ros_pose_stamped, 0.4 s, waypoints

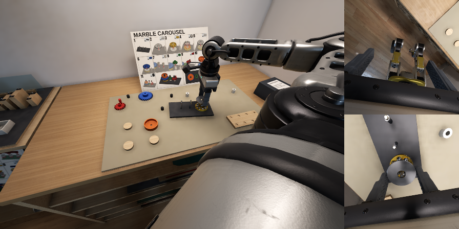R 309 -473 875, -1 0 -100, 75 -67 -1, 57. L 317 128 1114, 0 0 -100, 0 -100 0, 110. Base. Head -46 46. Camera 96 -58 1229, 49 -50 -72, -72 -70 0
right_pose: {position: {x: 0.3092, y: -0.4727, z: 0.8748}, orientation: {x: -0.913, y: -0.409, z: 0.004, w: 0.001}}
right_gripper: {position: 0.0568}
left_pose: {position: {x: 0.3167, y: 0.1284, z: 1.1140}, orientation: {x: 1.000, y: 0.000, z: 0.000, w: 0.000}}
left_gripper: {position: 0.1100}
base: {forward: 0.0000, left: 0.0000, turn_left: 0.000}
head: {pan: -0.798, tilt: 0.798}

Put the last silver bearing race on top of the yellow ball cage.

right_pose: {position: {x: 0.3090, y: -0.4731, z: 0.8459}, orientation: {x: -0.913, y: -0.408, z: 0.004, w: 0.001}}
right_gripper: {position: 0.0467}
left_pose: {position: {x: 0.3166, y: 0.1285, z: 1.1140}, orientation: {x: 1.000, y: 0.000, z: 0.000, w: 0.000}}
